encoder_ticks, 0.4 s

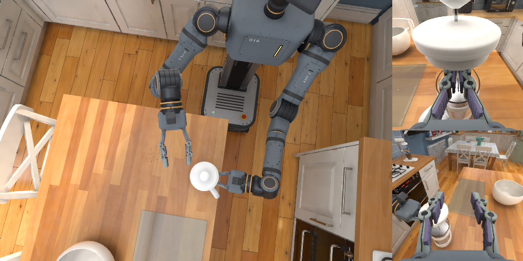R joints 47 30 124 40 -89 12, 591 -234 1328, 93 24 -27, 25 -97 0, 53. L joints 54 -16 58 63 -88 -66, 625 -140 1137, -1 -97 -26, -100 1 0, 4. Torso joints 725. Camera 625 -173 2062, -17 -3 -98, -16 99 0
2583,2389,3458,2504,1032,2190,53,2657,1867,2712,2762,1047,1296,4,725

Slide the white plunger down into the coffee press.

2575,2257,3483,2400,963,2141,53,2657,1866,2713,2762,1047,1296,0,725
